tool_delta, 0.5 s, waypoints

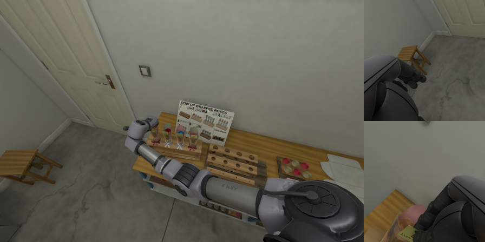R -193 697 492, 0 99 15, 20 -14 97, 0, tips 15 38 125, 21 50 126, 5 52 126, -11 41 62, -27 39 55. L -475 691 -131, 0 100 0, 74 0 -67, 96, tips 15 12 123, 26 -105 124, 5 -106 125, -16 -106 122, -40 -102 103. Base. Head -48 52. Camera 1024, 0 79 62, 100 0 0

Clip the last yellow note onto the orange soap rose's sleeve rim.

R499499500501500500500t501505499i500498500m500499500r500500500l500499501 L500501501 B500500500
